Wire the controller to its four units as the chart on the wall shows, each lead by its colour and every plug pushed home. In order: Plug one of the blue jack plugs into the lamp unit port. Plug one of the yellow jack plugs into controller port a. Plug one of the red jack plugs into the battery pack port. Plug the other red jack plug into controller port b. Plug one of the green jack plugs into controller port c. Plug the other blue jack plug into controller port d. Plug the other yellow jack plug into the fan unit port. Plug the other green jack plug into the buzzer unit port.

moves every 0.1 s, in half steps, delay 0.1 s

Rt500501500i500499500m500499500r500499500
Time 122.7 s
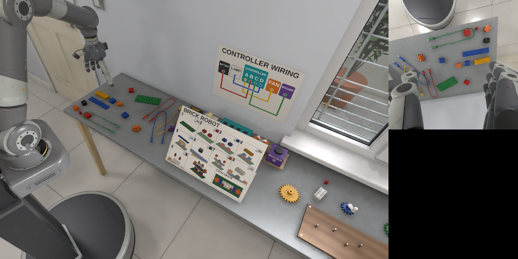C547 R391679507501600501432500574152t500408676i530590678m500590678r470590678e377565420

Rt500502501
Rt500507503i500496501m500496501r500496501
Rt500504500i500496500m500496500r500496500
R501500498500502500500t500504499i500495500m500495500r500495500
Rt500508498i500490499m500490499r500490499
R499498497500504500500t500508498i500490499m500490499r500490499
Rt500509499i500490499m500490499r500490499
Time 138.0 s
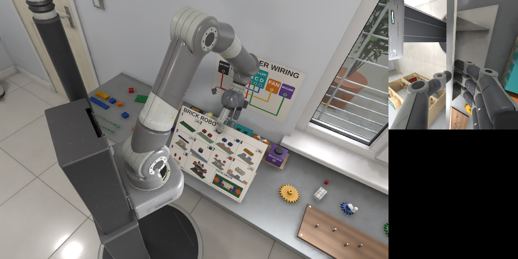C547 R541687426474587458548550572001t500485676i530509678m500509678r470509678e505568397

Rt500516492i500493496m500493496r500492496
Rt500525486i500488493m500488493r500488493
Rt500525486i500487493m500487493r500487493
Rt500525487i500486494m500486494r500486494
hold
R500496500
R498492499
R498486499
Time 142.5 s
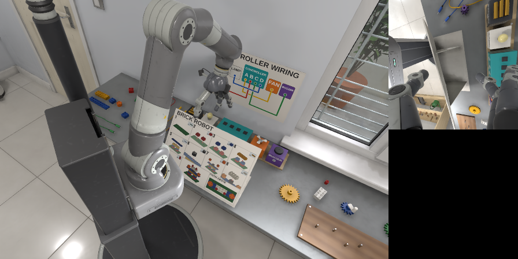C547 R523677445482596481574526562109t500431676i530620661m500563678r470625657e489560388

R410552570519532477500t500508500m500488500
R406574562516534478500t500498501m500488497
R401614552513534475500m500488492
R514498486496496501500t500523505m500509500
R555466435t500541509m500514503
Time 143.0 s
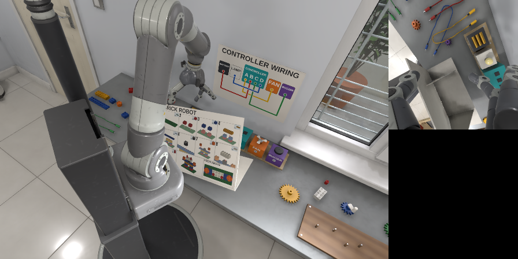C547 R499685470488599498592511536117t500405667i530620661m500545675r470625657e485560393

Rt500545507
Rt500529502
Rt500504500
Rt500493500
Rt500487499m500503500
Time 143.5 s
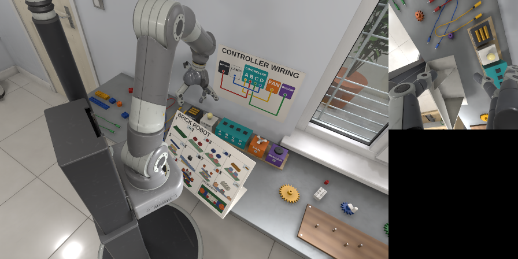C547 R506681462488599492587515546084t500451676i530620661m500558678r470625657e484560389

R501498498t500490500
R499496502
R502492501t500497500
R501490498
R500490500
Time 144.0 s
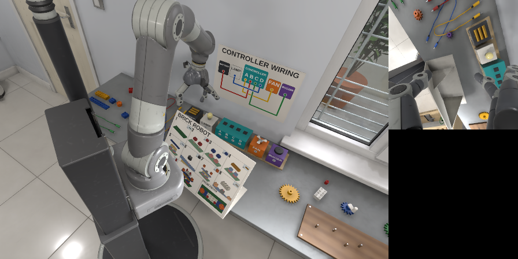C547 R506679461489599493587513547100t500438676i530620661m500561678r470625657e484559388

R500486500
R500480500
R500474500
R500470500
R500472500
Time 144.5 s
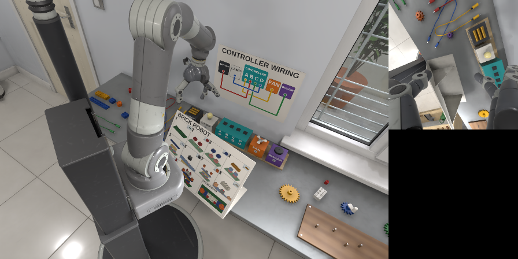C547 R506674462489599493587513547100t500437676i530620661m500561678r470625657e482558386

R500476500
R500484500
hold
hold
hold
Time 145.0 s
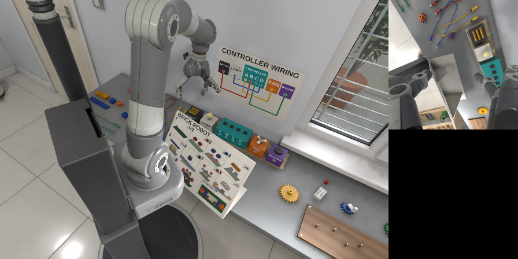C547 R506669461489599493587513547100t500437676i530620661m500561678r470625657e481558384

hold
Rt500502500i500504496m500498500
R501500498499500502500t500507500i500503497m500491500r500497503
R501500498499498502500t500505500i500504496m500495500r500500501
R504500495499498502500t500508500m500492500
R509500486497496503500t500508500m500495500
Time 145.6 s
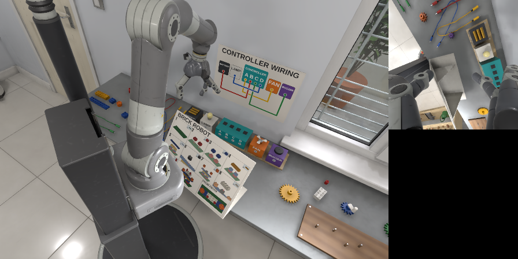C547 R506669461488599492587514547090t500442676i530619662m500555678r470624657e481558384

R517500476495494507500t500508500m500491499
R527500461494490511500t500507499m500495500
R540500442491488514500t500504499m500495498r500501499
R551500422488486515500t500504496m500495495
R560500409488484517500t500504499m500494499
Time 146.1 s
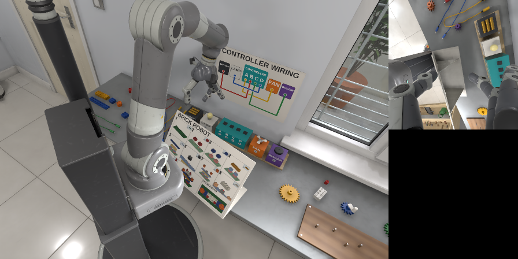C547 R514669450480597485581524553071t500451675i530619662m500546677r470624658e484558384

R562500401488484517500t500509500i500502498m500487498r500498501
R560500402486484516500t500502496i500505495m500500498r500501499
R555504411484484516500t500504499i500504496m500495498r500501499
R550508424485484514500t500507498i500501499m500490497r500499500
R536514441488486511500t500497500i500507494m500504500r500504496
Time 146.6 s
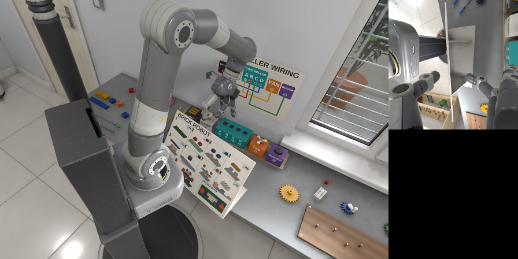C547 R529669424469591471567542561057t500457672i530618663m500538673r470621661e490559383

R520518456489490507500t500497498i500505496m500507500
R506524470492494506500t500495498m500510500r500505496
R497530480495496502500i500504496r500505496
R494530487r500505496
R493524491r500504496
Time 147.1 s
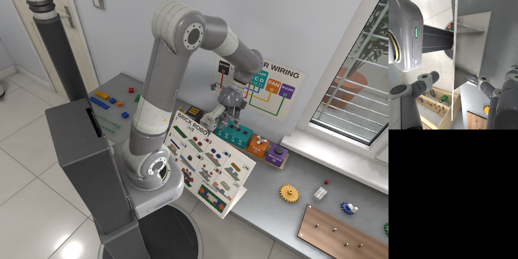C547 R533675415466586463560550562063t500456670i530622659m500542672r470622660e495561385

R494516494i500504496
R495510496
hold
hold
hold
R497510497t500503496i500503497m500498497
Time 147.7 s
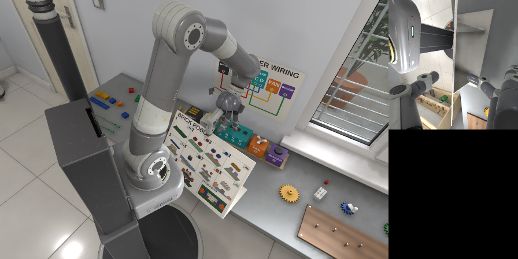C547 R532679414467587463560550562064t500456670i530622660m500543672r470625657e496561386

R492522493t500505499i500502498m500492499r500498502
R488536487t500501497i500503497m500497495r500500501
R484544484t500506493m500491489
R486536486t500509490m500492490
R490524492t500509492m500492494
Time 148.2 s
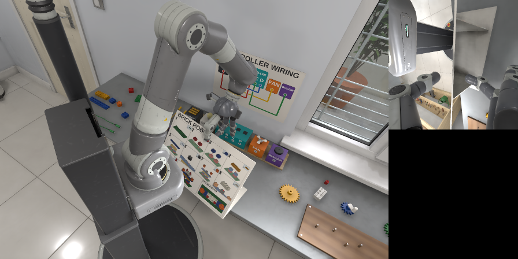C547 R529686411466586463560550562053t500460666i530621661m500536666r470625657e497562387

R495512496t500506495m500499498
Rt500502501m500497499
Rt500499505i500502499m500488495r500499501
Rt500495502i500504496m500495500r500501499
Rt500498499m500496501
